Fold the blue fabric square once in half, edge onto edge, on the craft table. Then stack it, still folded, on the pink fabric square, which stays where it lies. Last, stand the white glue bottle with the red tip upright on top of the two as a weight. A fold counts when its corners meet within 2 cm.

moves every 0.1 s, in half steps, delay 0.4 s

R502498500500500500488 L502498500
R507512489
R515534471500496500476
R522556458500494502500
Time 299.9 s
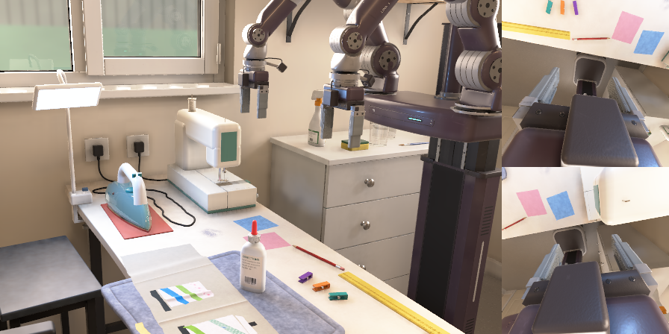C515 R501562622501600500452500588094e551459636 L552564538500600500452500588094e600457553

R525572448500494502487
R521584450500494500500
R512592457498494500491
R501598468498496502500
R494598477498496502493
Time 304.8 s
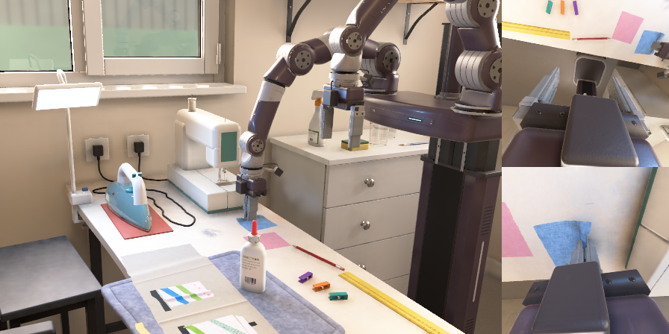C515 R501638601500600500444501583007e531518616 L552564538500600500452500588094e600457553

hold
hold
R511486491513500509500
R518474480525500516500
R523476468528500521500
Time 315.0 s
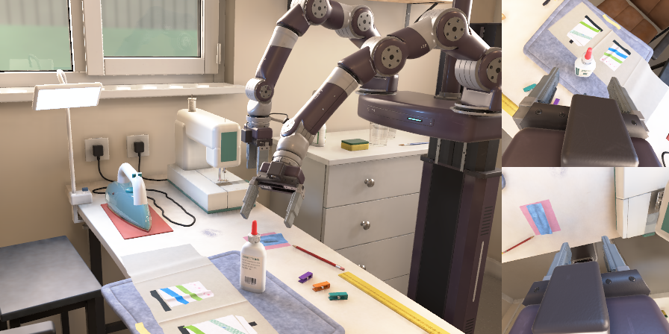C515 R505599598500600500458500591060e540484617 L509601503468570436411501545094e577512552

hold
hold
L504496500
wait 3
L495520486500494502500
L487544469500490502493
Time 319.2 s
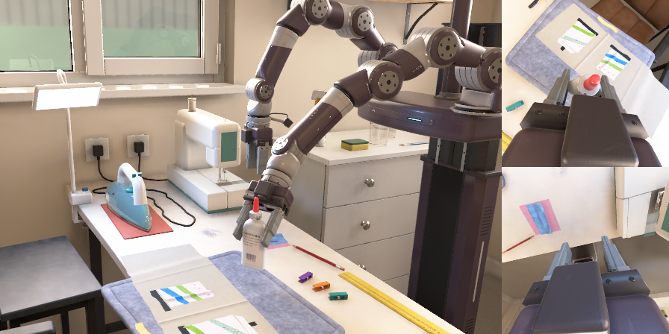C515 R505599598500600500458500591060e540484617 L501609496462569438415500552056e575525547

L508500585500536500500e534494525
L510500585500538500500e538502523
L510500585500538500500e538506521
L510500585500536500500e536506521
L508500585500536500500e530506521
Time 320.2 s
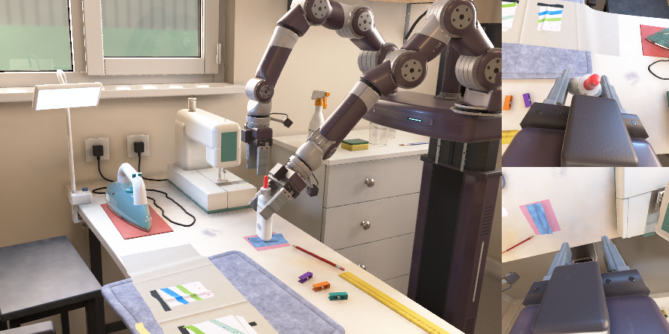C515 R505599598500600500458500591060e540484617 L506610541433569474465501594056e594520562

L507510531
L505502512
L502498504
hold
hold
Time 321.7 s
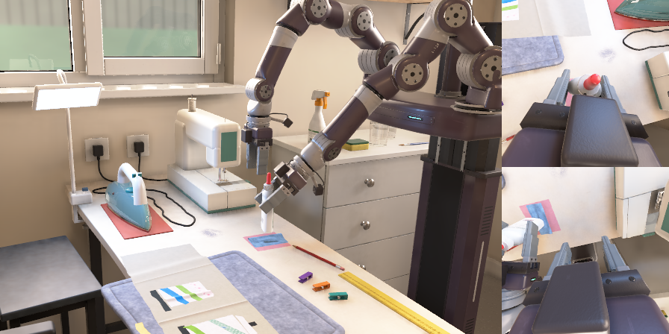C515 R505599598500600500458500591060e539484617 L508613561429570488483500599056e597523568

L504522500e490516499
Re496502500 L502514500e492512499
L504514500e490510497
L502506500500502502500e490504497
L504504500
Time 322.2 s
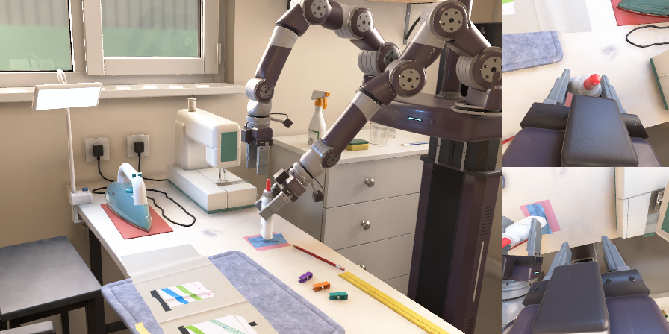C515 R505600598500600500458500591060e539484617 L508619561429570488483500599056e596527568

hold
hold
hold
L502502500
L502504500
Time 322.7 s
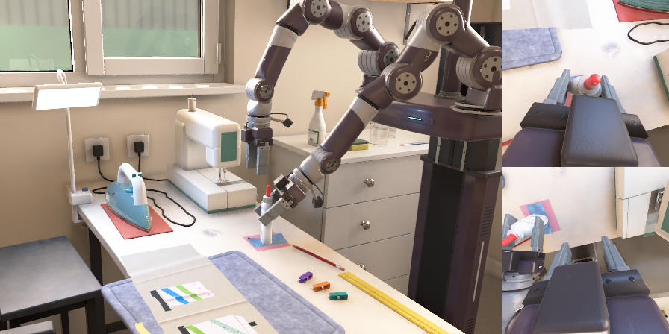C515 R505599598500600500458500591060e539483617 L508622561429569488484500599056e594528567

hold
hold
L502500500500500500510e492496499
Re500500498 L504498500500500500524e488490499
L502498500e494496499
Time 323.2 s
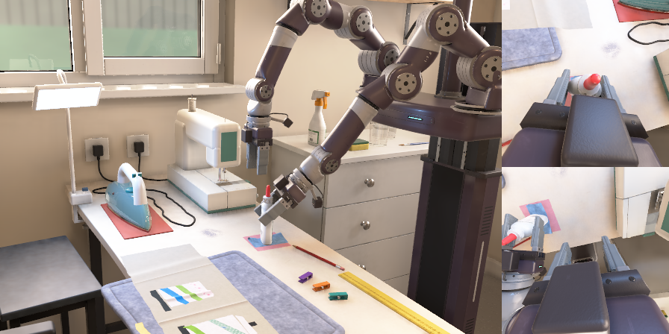C515 R505599598500600500458500591060e539483616 L508622561429569488484500599056e594529567

L506496501500500500504
L520478504
Re500502500 L536464507500500500505e512450503
L547454508
L553448509500500500505
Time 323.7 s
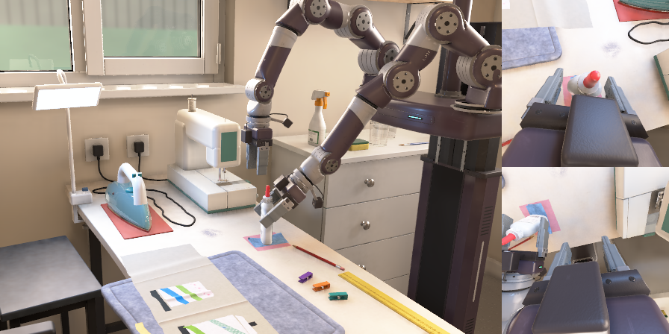C515 R505600598500600500458500591060e539484616 L508622561429569488484500599080e593527567

L558448507
L558448507
L561448510
L563450512
L555458511
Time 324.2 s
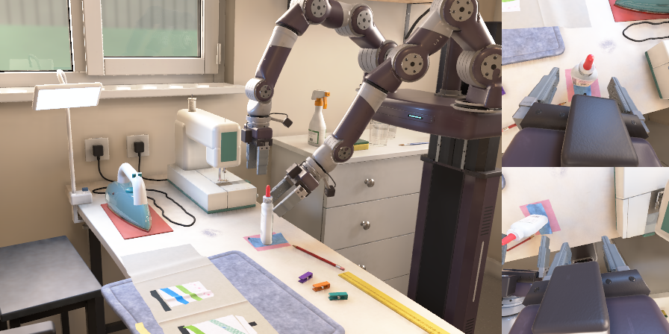C515 R505599598500600500458500591060e539484617 L518613562429569488484500599094e598515568

L541470508
L522484504500498498500
L510494501
hold
hold
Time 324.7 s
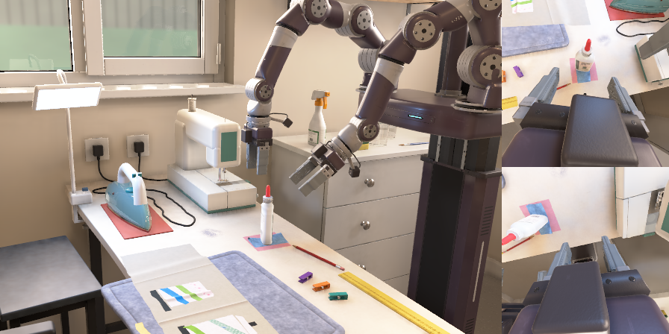C515 R505599598500600500458500591060e539484617 L535599565429569488484500599094e604495570

hold
hold
hold
hold
hold
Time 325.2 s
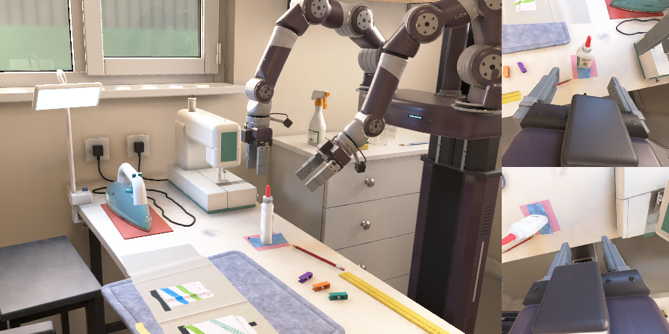C515 R505600598500600500458500591060e539484617 L537598565429570488483500599094e604493571

hold
hold
hold
hold
hold
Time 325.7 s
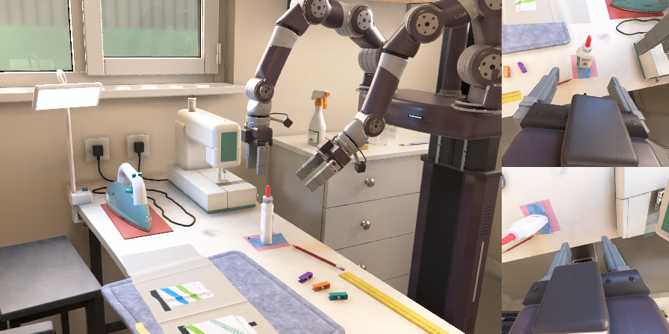C515 R505599598500600500458500591060e539484617 L537598565429570488483501599094e604493571

hold
hold
hold
hold
hold
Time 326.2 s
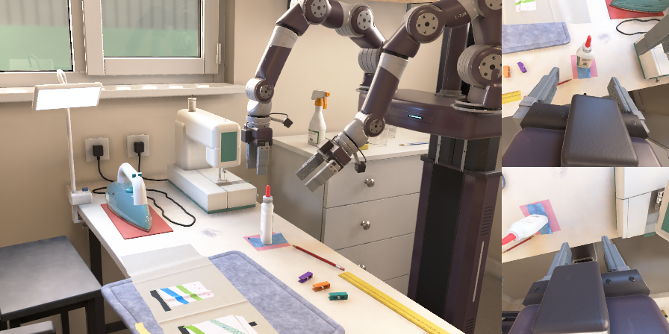C515 R505599598500600500458500591060e539484617 L537598565429570488483501599094e604493571

done
